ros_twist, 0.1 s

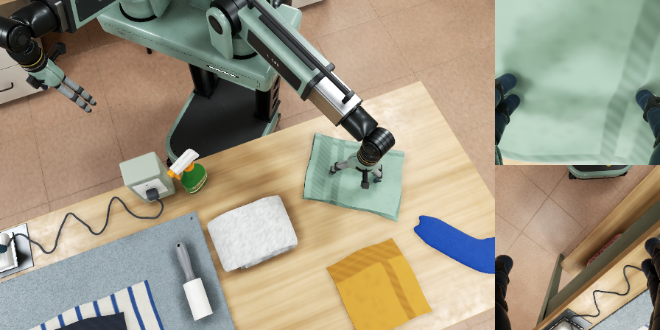R 440 -170 1136, 0 0 -100, 0 100 0, 126, tips 0 -75 146, 12 74 147, -12 74 147. L 242 636 901, 0 1 -100, 28 -96 0, 118, tips 0 68 146, 12 -67 146, -12 -67 147. Camera 700 507 2008, -30 -16 -94, -41 91 -2

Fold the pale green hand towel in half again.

right_twist: {linear: {x: 0.000, y: 0.000, z: 0.000}, angular: {x: 0.00, y: 0.00, z: 0.00}}
right_gripper: {position: 0.126}
right_thumb: {thumb_x: 0.000, thumb_y: 0.000, thumb_z: 0.000}
right_index: {index_x: 0.000, index_y: 0.000, index_z: 0.000}
right_middle: {middle_x: 0.000, middle_y: 0.000, middle_z: 0.000}
left_twist: {linear: {x: -0.005, y: 0.007, z: -0.009}, angular: {x: 0.02, y: 0.01, z: 0.56}}
left_gripper: {position: 0.115}
left_thumb: {thumb_x: 0.000, thumb_y: 0.000, thumb_z: 0.000}
left_index: {index_x: 0.000, index_y: 0.000, index_z: 0.000}
left_middle: {middle_x: 0.000, middle_y: 0.000, middle_z: 0.000}
